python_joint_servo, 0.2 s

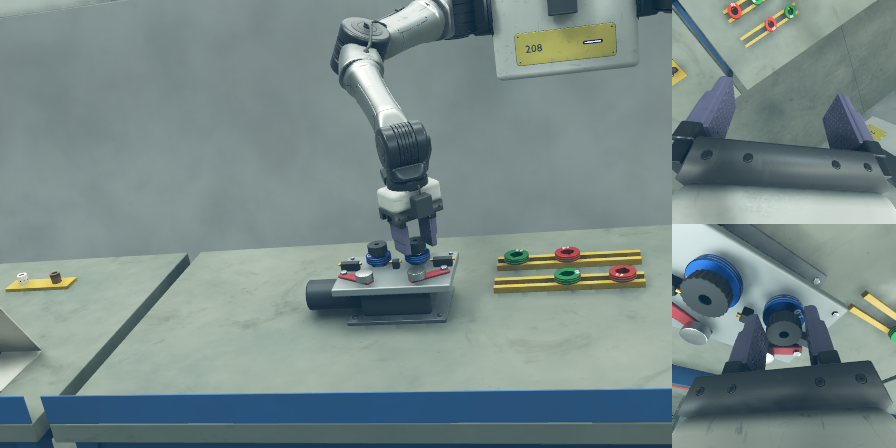R joints 94 27 -119 57 -71 69 167, 676 -268 113, 0 0 -100, -64 77 0, 41. L joints 91 41 -49 108 103 -99 -147, 475 154 477, 19 -47 -86, -65 -72 25, 94. Torso joints 410. Camera 2086 7 710, -90 -26 -35, -22 96 -16
right.servo_j([1.633, 0.464, -2.083, 1.002, -1.248, 1.200, 2.907])
right.gripper.move(0.041)
left.servo_j([1.585, 0.713, -0.850, 1.877, 1.801, -1.723, -2.563])
left.gripper.move(0.094)
torso.move(0.410)

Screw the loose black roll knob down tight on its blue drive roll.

right.servo_j([1.622, 0.470, -2.056, 1.002, -1.270, 1.211, 2.610])
